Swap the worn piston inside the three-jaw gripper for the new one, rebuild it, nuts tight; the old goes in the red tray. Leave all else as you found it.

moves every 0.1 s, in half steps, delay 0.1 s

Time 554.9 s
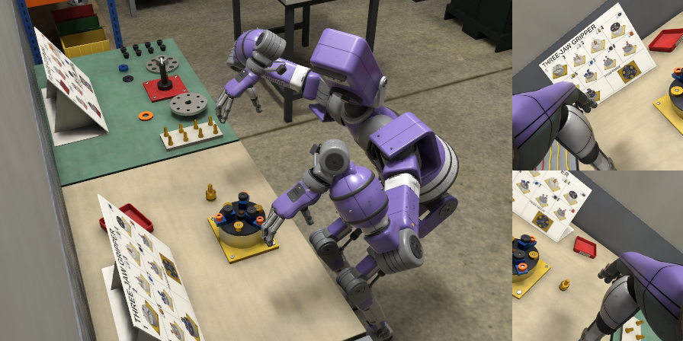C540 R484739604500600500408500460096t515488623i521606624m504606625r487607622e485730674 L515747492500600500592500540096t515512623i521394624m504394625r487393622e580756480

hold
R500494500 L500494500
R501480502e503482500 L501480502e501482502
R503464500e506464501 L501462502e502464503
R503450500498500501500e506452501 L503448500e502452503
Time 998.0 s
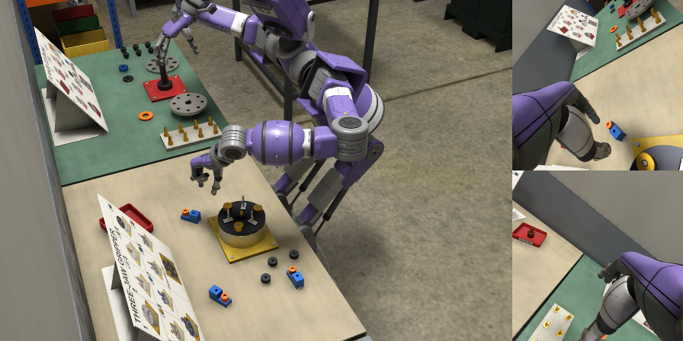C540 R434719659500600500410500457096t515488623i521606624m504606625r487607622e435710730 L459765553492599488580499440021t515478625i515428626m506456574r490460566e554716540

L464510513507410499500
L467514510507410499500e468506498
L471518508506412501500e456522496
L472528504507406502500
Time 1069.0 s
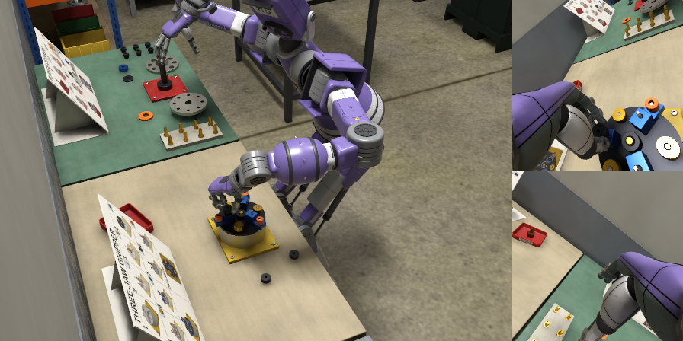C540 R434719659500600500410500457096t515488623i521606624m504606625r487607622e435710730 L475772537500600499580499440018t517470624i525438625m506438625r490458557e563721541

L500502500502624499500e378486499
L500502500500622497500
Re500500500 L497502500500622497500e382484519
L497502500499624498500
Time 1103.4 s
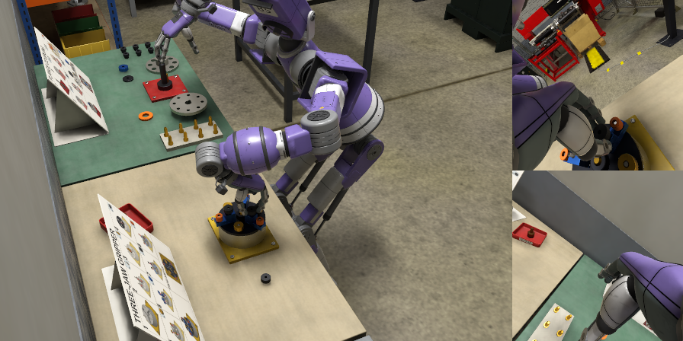C540 R434719659500600500410500457096t515488623i521606624m504606625r487607622e435709731 L492771535500600500409500458024t517475625i523436625m508437625r490457556e537712541

L500498500500384500500t499502500m499493500r500501505
L502500499500378500500t498500500m499494500r500502506e565518492
L502500499501380502500m498498501r500502506
L501500502501378502500r500501505
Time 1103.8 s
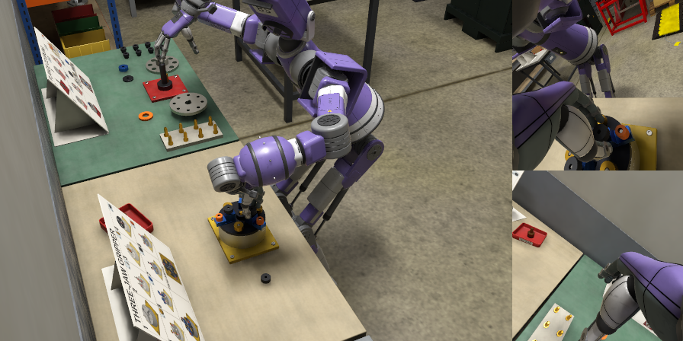C540 R434719659500600500410500457096t515488623i521606624m504606625r487607622e435709731 L492771535500600499464500407033t516478625i523431625m508430625r490459560e545714540

L501498502501378502500t499499500
L501498502500376500500r500500502
L500498500498378501500i501500500
L500498500500380503500r500500501
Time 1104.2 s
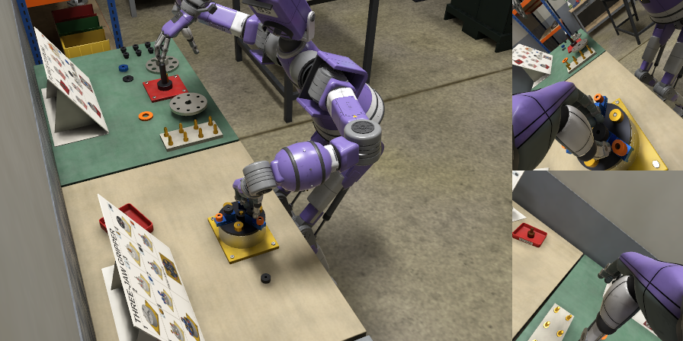C540 R434719659500600500410500457096t515488623i521606624m504606625r487607622e435709731 L492771535501600500548499412032t515477625i523430625m507430626r490460565e566721541

L501498502500386503500
L501498502500390503500
L498498501498392501500
L498498501498396501500
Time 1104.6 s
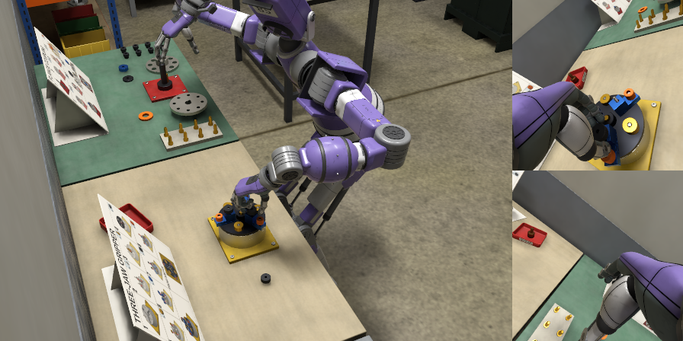C540 R434719659500600500410500457096t515488623i521606624m504606625r487607622e435709731 L492771535501600500597499476031t515476625i524430625m507430626r490460566e584729548

L498500501498396501500
L500500500500394503500
L500500500500394503500
L500500500500388500500
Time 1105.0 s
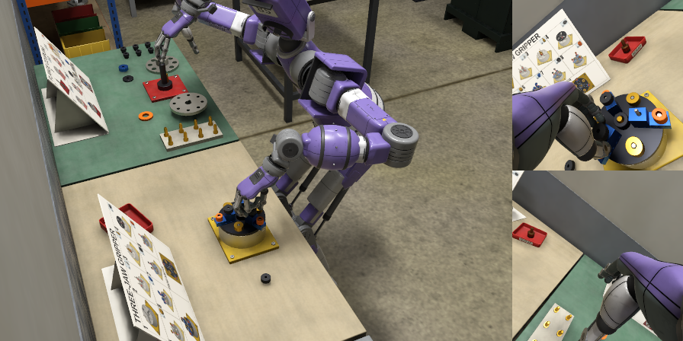C540 R434719659500600500410500457096t515488623i521606624m504606625r487607622e435709731 L492771535501600500588499548031t515476625i524430625m507430626r490460566e588729550

L497500500499380498500
L497498500499378498500e387462456
Re502498503 L497500500499380498500e379454465
L500504500500378497500
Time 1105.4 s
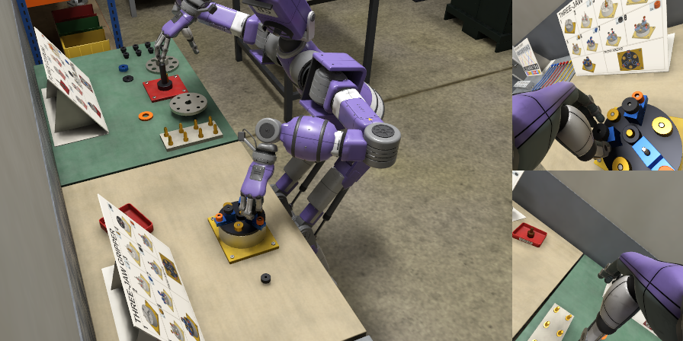C540 R434719659500600500410500457096t515488623i521606624m504606625r487607622e435709731 L492771535499600501525499597031t515476625i524430625m507430626r490460566e573724543

L502504499499388496500
L501502502499430496500
L501500502499474498500
hold
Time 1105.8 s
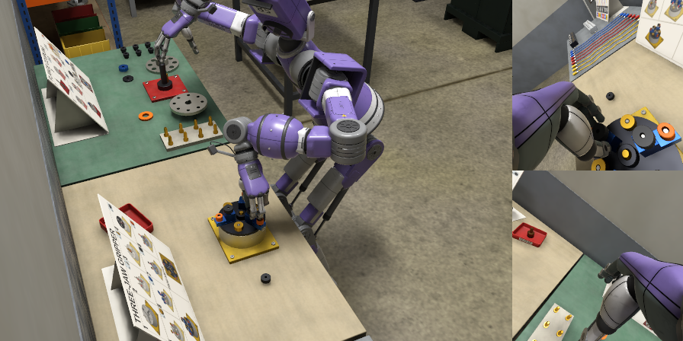C540 R434719659500600500410500457096t515488623i521606624m504606625r487607622e435709731 L491771535499600500455499589031t515476625i524430625m507430626r490460566e553718540

hold
L498500501500502497500t500496500i500503500m499504500
L498500501500504497500t500494500i500505500m499506500
L500500500502508499500m500506500e504492502
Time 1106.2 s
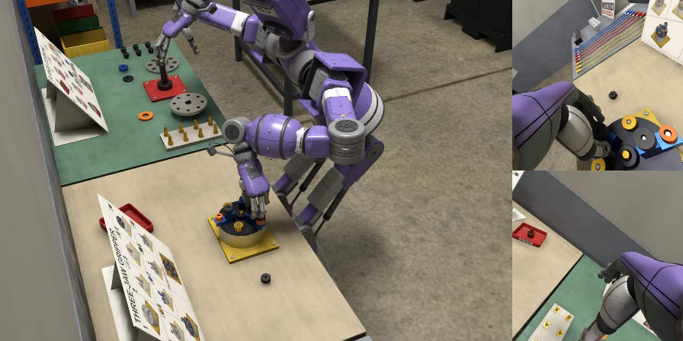C540 R434719659500600500410500457096t515488623i521606624m504606625r487607622e435709731 L492771535500600500453500588030t515476625i524431625m507430626r490460566e552718540

L500500500500510500500t500495500i500505500m500506500
L500500500500512500500t500500499i500503500m500501500
L500500500500522500500t501486496i499506498m500506497r500500499
L500502500501560502500t502473490i498512496m499512494r500500497
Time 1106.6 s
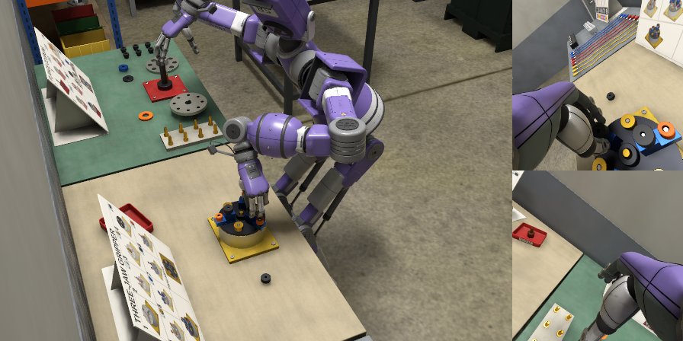C540 R434719659500600500410500457096t515488623i521606624m504606625r487607622e435709731 L492771535500600500459500591022t515472625i524435626m506436626r490460566e553717540

L500500500501598502500t504463484i497517494m499517492
L501500502500618500500i497517494r500500497
L502500499500620500500i497518493m500517492r500500497
L502500499500618500500t502466485
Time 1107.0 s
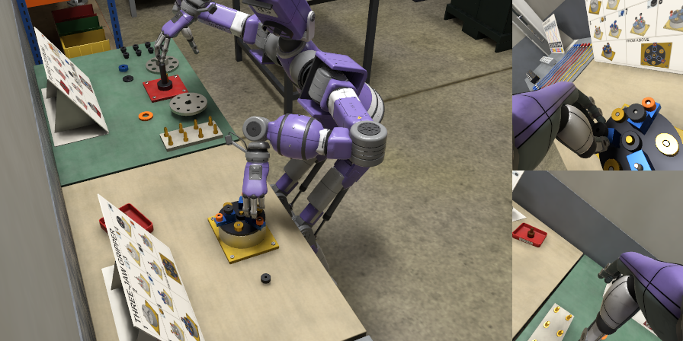C540 R434719659500600500410500457096t515488623i521606624m504606625r487607622e435709731 L492771535501600501517499599018t516469624i524436625m505437625r490460563e570722542

L500500500501620502500r500500497
L500500500500612503500e563534535
L502500499500606503500r500499497
L500500500501604502500
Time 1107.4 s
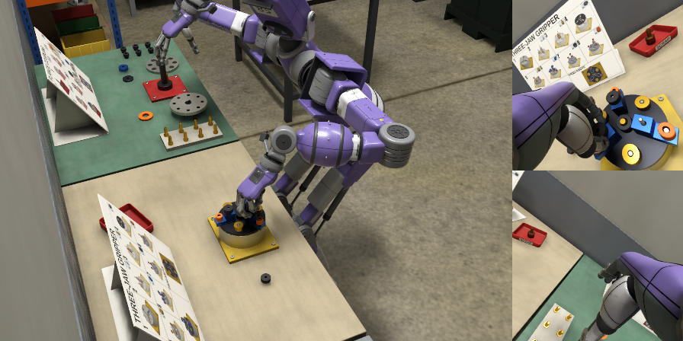C540 R434719659500600500410500457096t515488623i521606624m504606625r487607622e435709731 L492771535502600500584499554018t516469624i525437625m506437625r490460559e587729549

L500500500503602500500
L500500500503602500500r500499498
L500502500501608502500
L500502500500614500500
